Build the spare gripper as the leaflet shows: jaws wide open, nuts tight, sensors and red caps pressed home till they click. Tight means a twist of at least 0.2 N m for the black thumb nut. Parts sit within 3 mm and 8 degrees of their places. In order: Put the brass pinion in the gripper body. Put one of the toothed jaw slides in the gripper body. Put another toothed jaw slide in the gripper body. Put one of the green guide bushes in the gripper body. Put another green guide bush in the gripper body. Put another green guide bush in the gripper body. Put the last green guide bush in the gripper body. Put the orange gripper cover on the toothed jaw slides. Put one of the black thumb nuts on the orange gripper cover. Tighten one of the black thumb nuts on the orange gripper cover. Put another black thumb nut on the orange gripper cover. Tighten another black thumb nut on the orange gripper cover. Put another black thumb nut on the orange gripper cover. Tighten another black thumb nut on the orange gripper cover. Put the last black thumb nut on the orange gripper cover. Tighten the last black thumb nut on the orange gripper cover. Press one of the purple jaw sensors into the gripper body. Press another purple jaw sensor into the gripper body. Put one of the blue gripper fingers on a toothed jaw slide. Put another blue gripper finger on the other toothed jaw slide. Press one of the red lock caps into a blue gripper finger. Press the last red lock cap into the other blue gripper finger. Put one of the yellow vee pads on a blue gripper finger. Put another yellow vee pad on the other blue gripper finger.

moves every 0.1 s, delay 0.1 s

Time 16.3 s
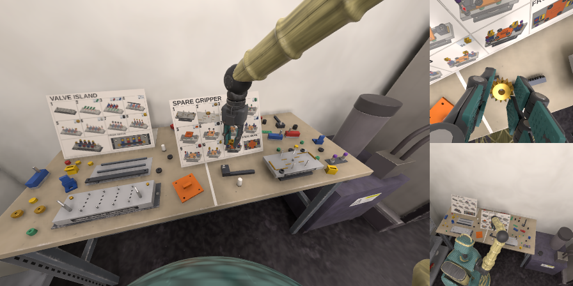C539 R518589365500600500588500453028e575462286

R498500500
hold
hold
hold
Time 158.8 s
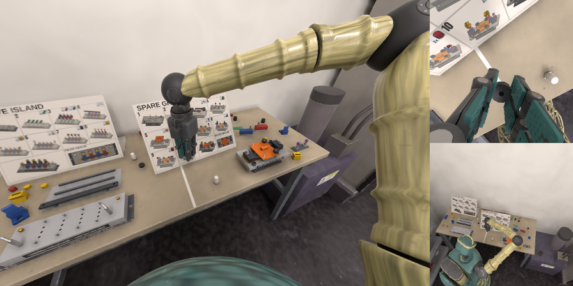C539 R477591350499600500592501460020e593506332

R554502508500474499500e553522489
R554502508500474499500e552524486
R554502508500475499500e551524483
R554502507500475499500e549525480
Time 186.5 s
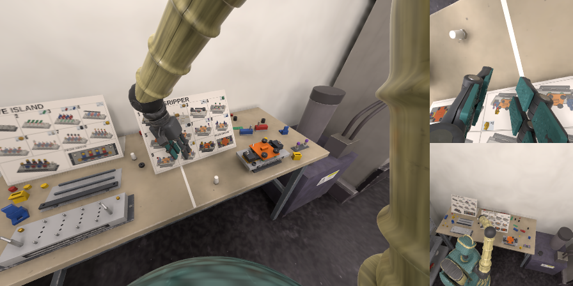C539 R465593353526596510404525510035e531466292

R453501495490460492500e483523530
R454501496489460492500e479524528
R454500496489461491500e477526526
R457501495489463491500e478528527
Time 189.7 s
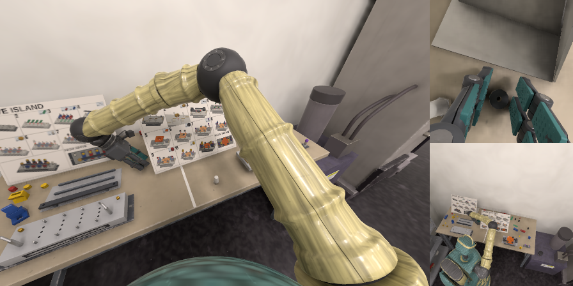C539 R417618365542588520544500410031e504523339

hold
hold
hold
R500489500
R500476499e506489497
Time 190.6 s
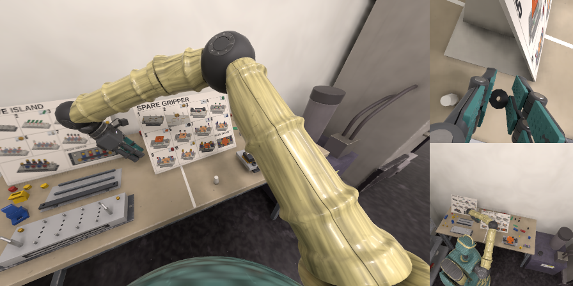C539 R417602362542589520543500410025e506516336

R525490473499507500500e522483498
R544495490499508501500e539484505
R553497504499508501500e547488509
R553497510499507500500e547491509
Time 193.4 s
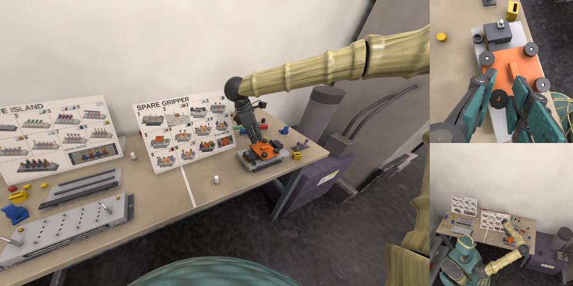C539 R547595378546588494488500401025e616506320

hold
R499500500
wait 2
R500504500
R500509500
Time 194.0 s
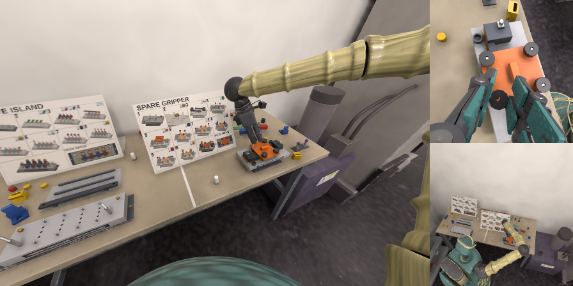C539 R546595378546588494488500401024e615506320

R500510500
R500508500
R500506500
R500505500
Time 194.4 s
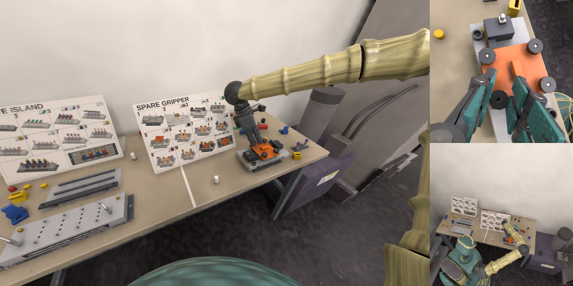C539 R547599378546588494488500401024e615507322

R500503500
hold
hold
R500502500500500500510
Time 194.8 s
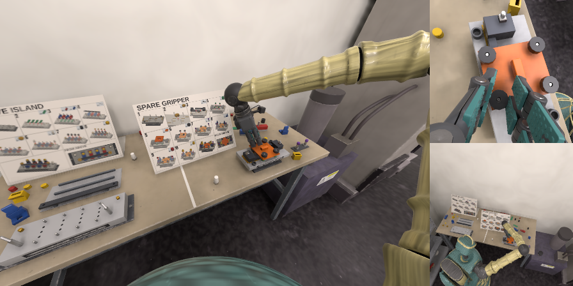C539 R547600378546588494488500401024e615508322

R500502500500500500505e501503502
Re501503502
hold
R499495500
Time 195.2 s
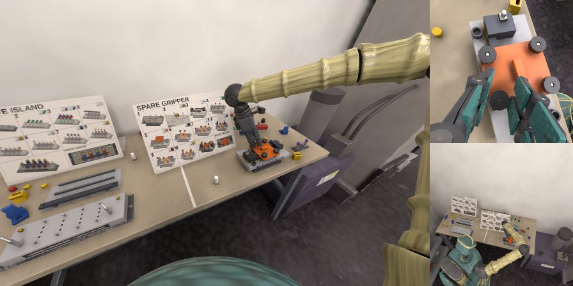C539 R547601378546588494488499401030e615509322

R499487500
R500482500
R500482499501500502500e506497493
R499489500501500509503
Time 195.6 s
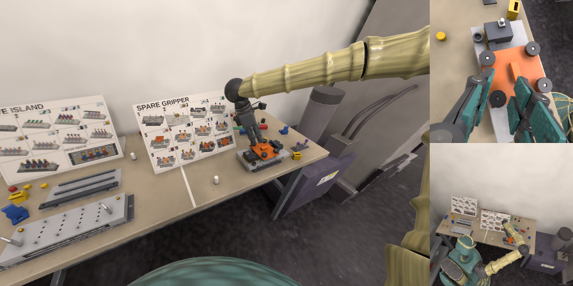C539 R547595378546589494488500401030e616506321

R499498500502500519500
R499504500503501527500e551528480
R497506500503500531500e557538477
R497506501503500525500e545533480
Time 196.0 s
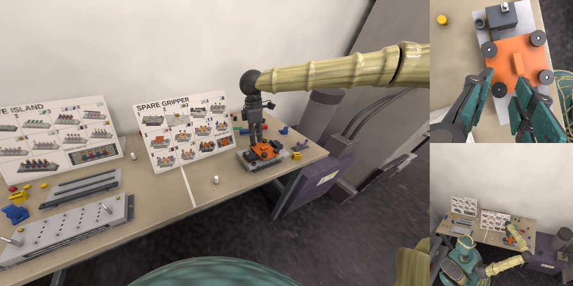C539 R546595378517599498487500401033e630513314

R499503500501500512500
R499500499500500504500
hold
hold
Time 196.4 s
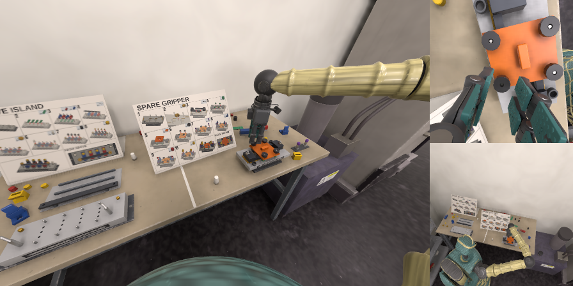C539 R545596378500600500487500401033e642521309

hold
hold
hold
R499505500
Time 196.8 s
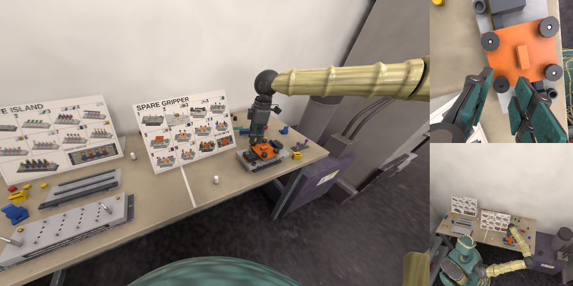C539 R545596378500600500487500401033e642521309

R498511500
R498512500
R499509500
R500507499
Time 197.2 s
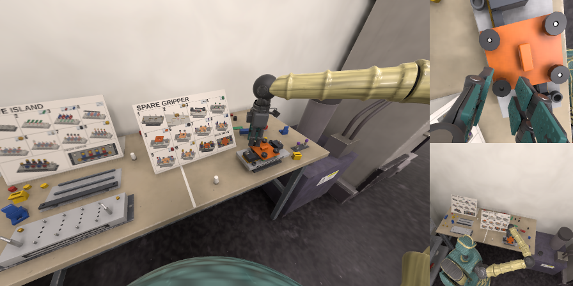C539 R545600378500600500488500401033e641522309

R500507500
hold
hold
R499499499500500499467
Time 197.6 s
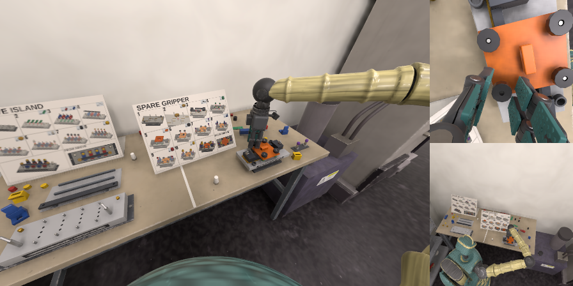C539 R545602378500600500488500401033e641523310

hold
hold
hold
hold
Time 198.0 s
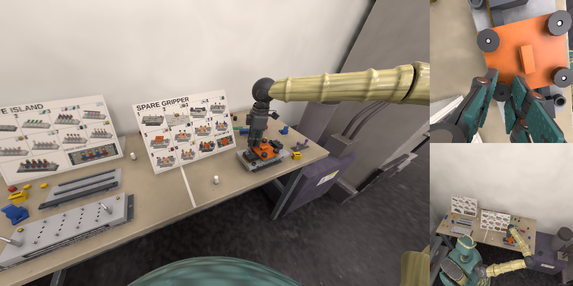C539 R545602378501600500487500401021e641522310

hold
R499500500500512501500e501500499
R499500500500525501500
R499500500500538500500e497491497
R499500500500548500500
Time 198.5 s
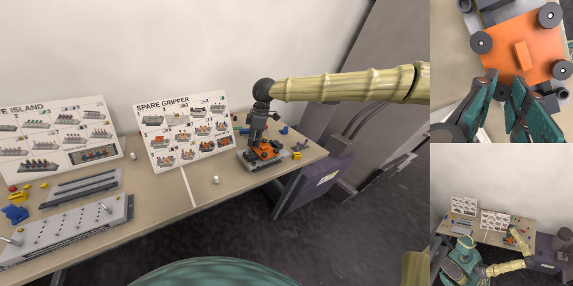C539 R545602378500600500469500405021e640521310

R499500500500551500500e493484496
R499500500500552500500e492484496
R499500500500553500500e491483495
R499500500500553500500
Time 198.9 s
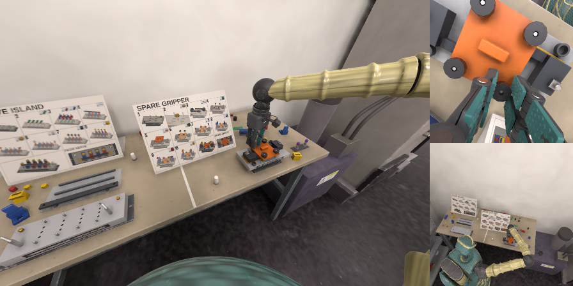C539 R545602378500600500412500452021e638515308

R499500500500553500500e488481495
R499500500500552499500
R499501500500552500500e486480495
R499501500500553500500e486480495
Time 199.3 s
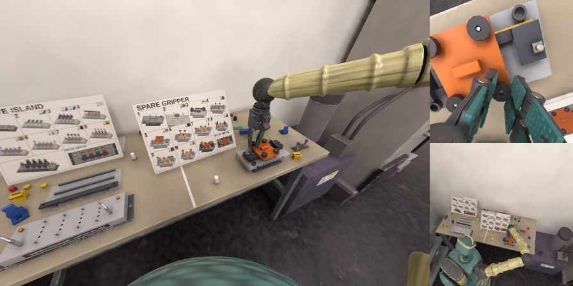C539 R545602378500600500405500531021e632506306

R499501500500554500500e483478494
R498501500500554500500
R498501500500555500500e477475493
R498501500500555500500
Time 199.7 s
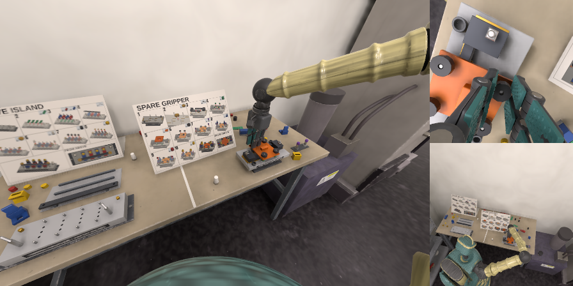C539 R545602378500600500458500591021e624496303

R498501500500555500500e472474493
R498501500500555499500
R498501500499548500500e470477493
R498501500500535500500
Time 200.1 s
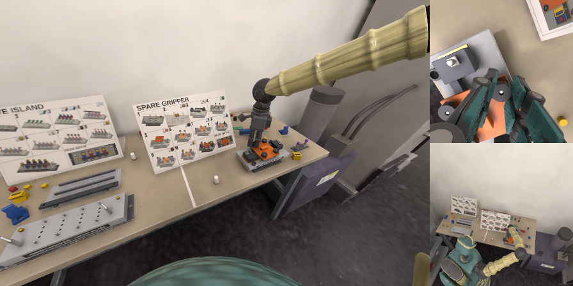C539 R545602378500600500540500592021e612484300

R498501499500525500500e455472492
R498501499499522500500e434464489
R498501500499522499500e426467488
R498502499500524499500e422473489
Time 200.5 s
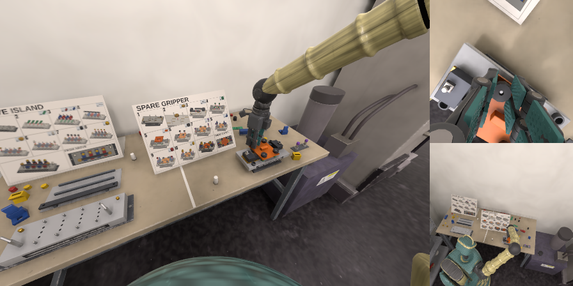C539 R545602378499600500576501565021e593473296

R498502499500526499500e419479490
R498502499499527498500e418487493
R498502499499527498500e419493494
R499502499500527499500e419500495
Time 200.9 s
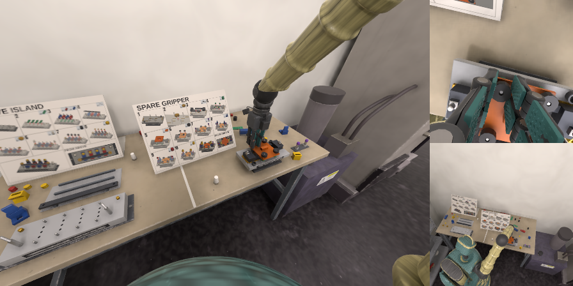C539 R545602378499600500595501531021e561463291

R499502499500526499510e419506496
R499502500500519498509e437508498
R499501500500508498500
R500496499500499499500
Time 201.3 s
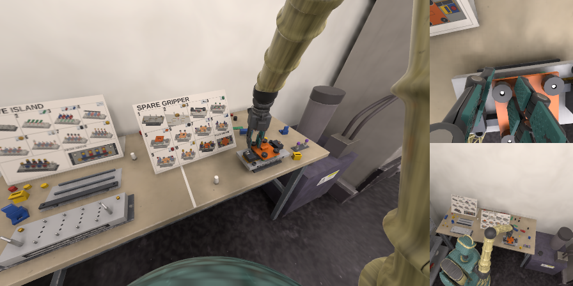C539 R545602378500600500600500494030e531464290

R501488500500494500507
R499487500500479500500
R499493500500458500500
R501500500499445500500e553495502
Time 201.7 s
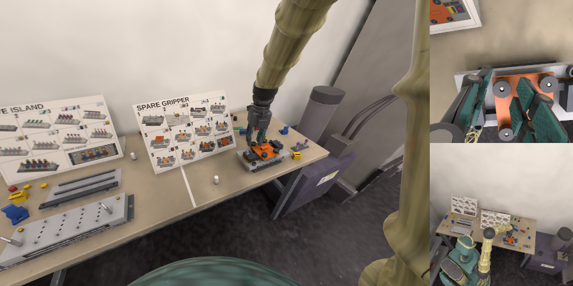C539 R545599378500600500600500508037e533463288

R501501500499442500500
R499500500500443500500e557500505
R498499500500443500500
R500500500500443501500
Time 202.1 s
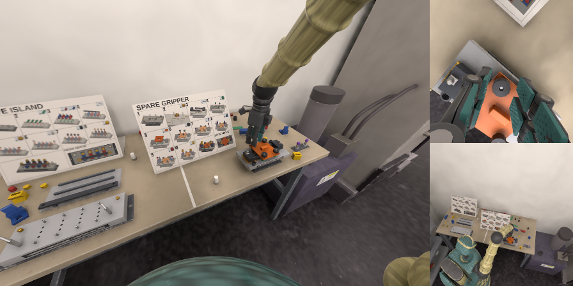C539 R545599378501600500559500581037e556462289

R501500500500443501500e557511507
R500500500500443500500
R500500499500443500500e554518509
R499500500500443500500
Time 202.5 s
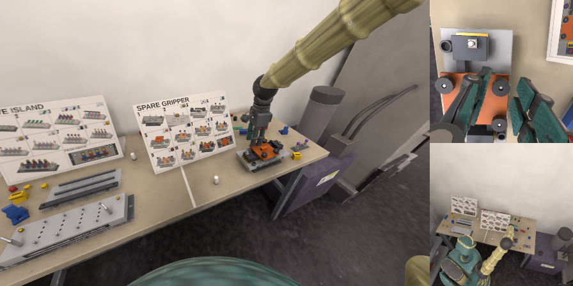C539 R545599378500600500475500597037e579466291

R500500500499443500500e550524510
R500500500499443500500
R500500500500443500500e545528510
R499500500500442500500
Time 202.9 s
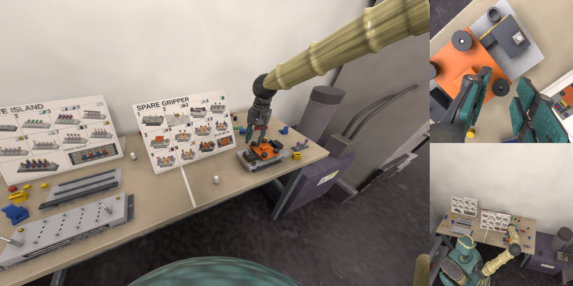C539 R545599378500600500410500543037e602476295

R500500500500443500500e537529511
R499500500500443500500
R499501499500443500500e530529510
R499501499499444500500
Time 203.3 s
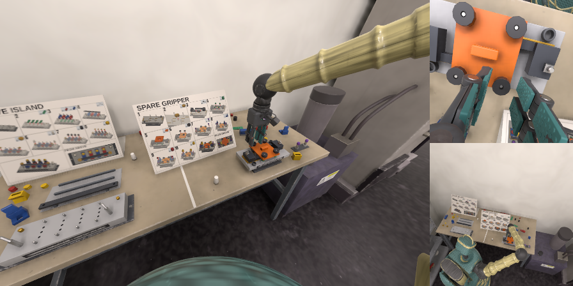C539 R545599378500600500410500457037e618488299

R500500500499445500500e524528509
R500500500500445500500
R500500500500445500500
R499500500500446500500e517524507
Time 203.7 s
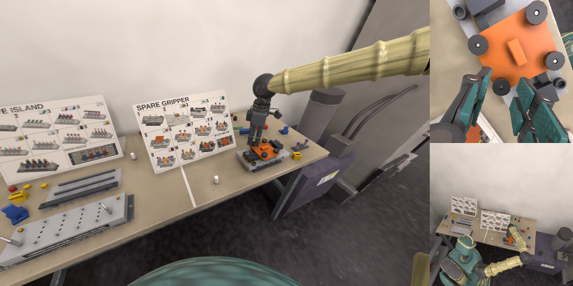C539 R545599378500600500474500404037e629500303

R499500500500447500500
R500501500500447500500
R500500499500447500500e512521506
R499500499500448500500
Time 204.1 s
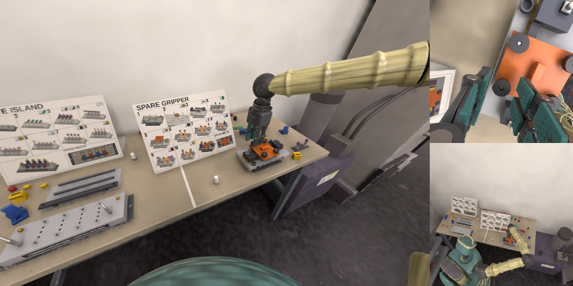C539 R545599378500600500553500415037e635509306

R500501500499448500500e510519506
R500500500499448500500
R499500500500448500500e508517505
R499500500500448500500
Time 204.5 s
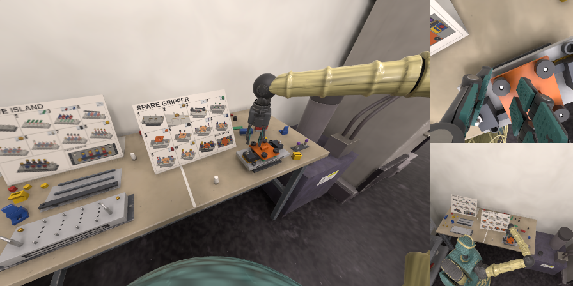C539 R545599378500600500598500479037e639518308

R499500500500448500500
R500500500500448500500e507516504
R499500499500457500500
R500500500500476500500
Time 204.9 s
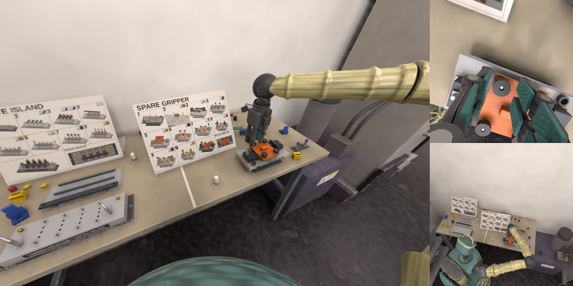C539 R545599378501600500583500556037e642525310

R499500500500490500500
R499500500500495500500
R500500500500496500500
R500500500500496500500
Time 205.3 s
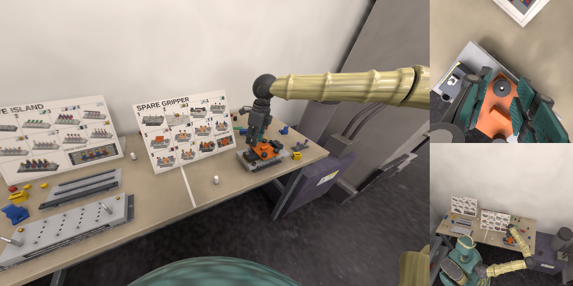C539 R545599378501600500567500574037e643526311

R499499500500495500500
R497500499500495500500e503512504
R496501499499495500500e508533511
R498501500499495500500e511550515
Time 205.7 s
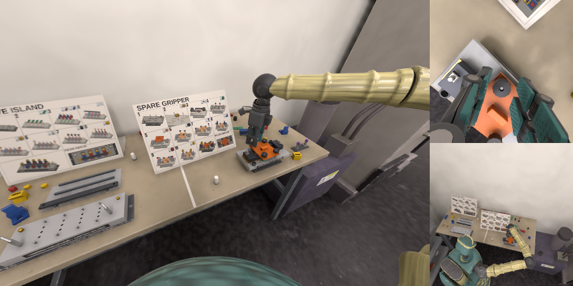C539 R545599378500600500561500579037e643528312

R502501501500496500500e511555514
R504506500e509540507
R502513500500499500463e504520503
R499511500
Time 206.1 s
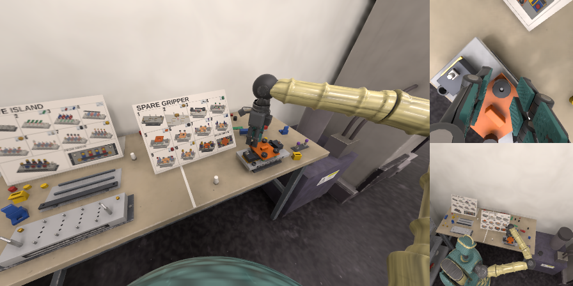C539 R545600378500600500557500582037e647548317

R499505500
hold
hold
hold
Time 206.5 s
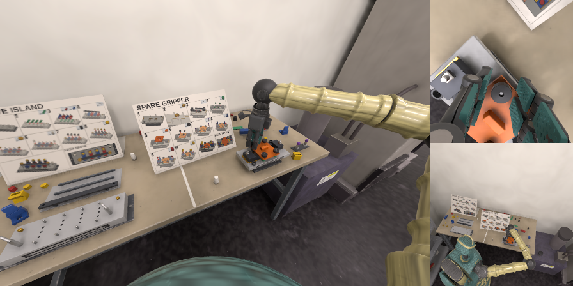C539 R545603378500600500556500583037e648550317

hold
hold
hold
hold
R499499500500512500500
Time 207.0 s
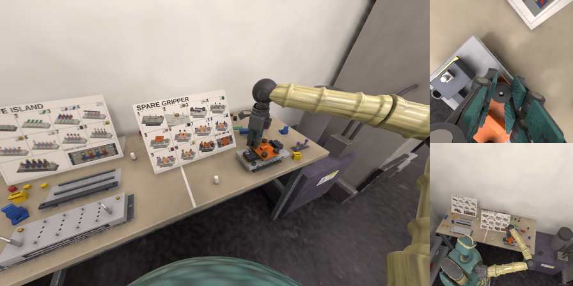C539 R545603378500600500556500583021e648550317

R499499500500525500500
R499499500500537500500e499494499
R499499500500546500500
R499499500500551500500e500493498
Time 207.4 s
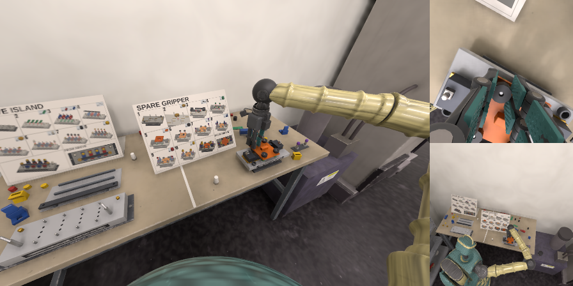C539 R545603378500600500586500551021e648548317

R499499500500552500500
R499499500500551500500e499492498
R499499500500551500500
R499499500500551500500e498491498
